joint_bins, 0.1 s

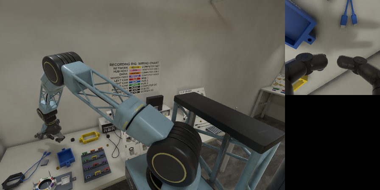R joints 56 64 -7 75 1 28 -18, 471 -761 921, 3 -24 -97, 75 -63 18, 15, tips 0 -20 158, 30 124 157, 0 18 160, -30 125 156. Torso joints 692. Base. Camera 303 222 1636, -44 -81 -39, -89 46 5

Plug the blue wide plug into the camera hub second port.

128 128 128 128 128 128 128 25 128 128 128 128 128 128 128 128 128 128 128 128 128 143 128 128
